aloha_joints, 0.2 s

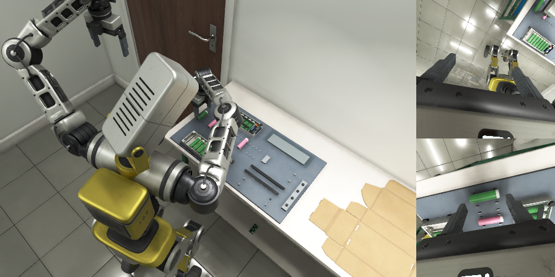R joints 93 -7 -111 44 -71 78 -26, 545 29 56, -1 0 -100, 96 -27 -1, 76. L joints 163 44 -126 85 -44 115 -145, 344 283 448, 0 0 -100, 0 -100 0, 110. Torso joints 376. Base. Camera -281 -384 1076, 54 25 -80, 44 -90 2
[2.842, 0.771, -2.192, 1.485, -0.768, 2.011, -2.526, 1.00, 1.631, -0.117, -1.944, 0.765, -1.238, 1.360, -0.462, 0.69, 0.376, 0.000, 0.000, 0.000]

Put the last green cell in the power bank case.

[2.841, 0.771, -2.192, 1.485, -0.767, 2.011, -2.526, 1.00, 1.612, -0.129, -1.952, 0.743, -1.249, 1.343, -0.469, 0.69, 0.376, 0.000, 0.000, 0.000]
